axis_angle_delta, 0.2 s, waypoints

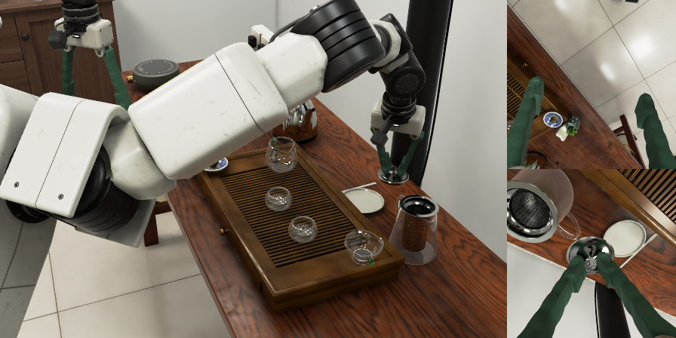R 699 -598 161, 25 0 -97, 0 100 0, 16. L 431 -45 337, 0 0 -100, 0 100 0, 124. Camera -417 -768 830, 78 35 -52, 40 -91 -1

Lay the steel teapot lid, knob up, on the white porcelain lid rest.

right position: 6.0 6.5 -4.4; rotation: 0.18 -0.92 0.34 0.4; gripper: 1.0
left position: 0.0 0.0 0.0
